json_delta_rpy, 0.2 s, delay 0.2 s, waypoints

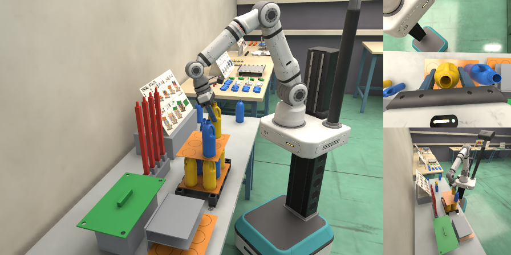R 476 -57 360, -28 26 -92, 70 72 -1, 54. Base. Camera 1151 886 868, -45 -78 -43, -85 52 -5

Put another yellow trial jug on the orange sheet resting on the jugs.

{"arm": {"position": {"x": 10.3, "y": 8.3, "z": -29.3}, "rotation": {"roll": 0.1, "pitch": -0.3, "yaw": -0.1}, "grip": 0.46}, "base": {"forward": 0.1, "left": -0.1, "turn_left": 0.0}}
